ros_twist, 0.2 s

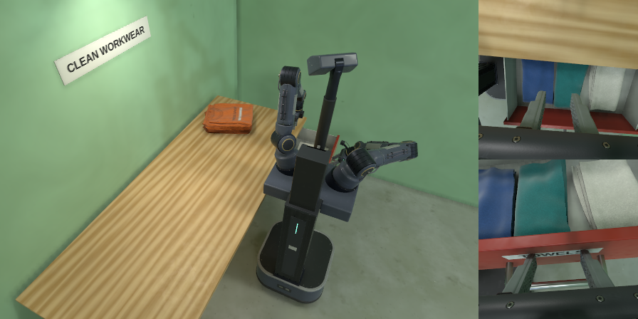R 460 -53 743, 0 64 -77, 100 -1 0, 60. L 371 223 1013, 0 0 -100, 100 0 0, 34. Base. Camera -1203 -139 2184, 66 32 -68, 42 -91 -1

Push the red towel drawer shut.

right_twist: {linear: {x: 0.000, y: 0.109, z: -0.001}, angular: {x: 0.00, y: 0.00, z: 0.00}}
right_gripper: {position: 0.060}
left_twist: {linear: {x: 0.000, y: 0.000, z: 0.000}, angular: {x: 0.00, y: 0.00, z: 0.00}}
left_gripper: {position: 0.034}
cmd_vel: {linear: {x: 0.000, y: 0.000}, angular: {z: 0.00}}
